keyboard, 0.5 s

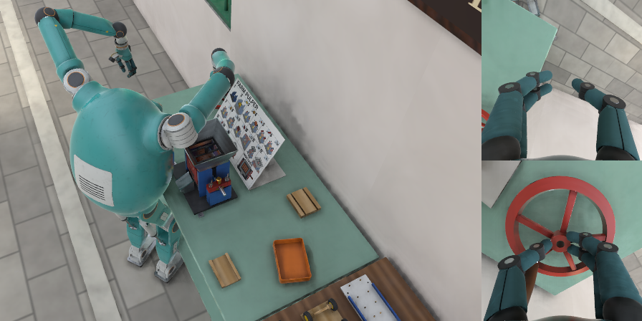R -51 1509 1665, 0 100 0, -98 0 21, 21, tips 0 -23 145, 12 15 146, -12 15 146. L -499 1408 1693, 0 100 0, -78 0 63, 30, tips 0 24 145, 12 -22 146, -12 -23 146. Base. Camera 1581, 3 77 63, 100 -4 0

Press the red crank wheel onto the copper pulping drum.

R> d2 r126 s1 x15
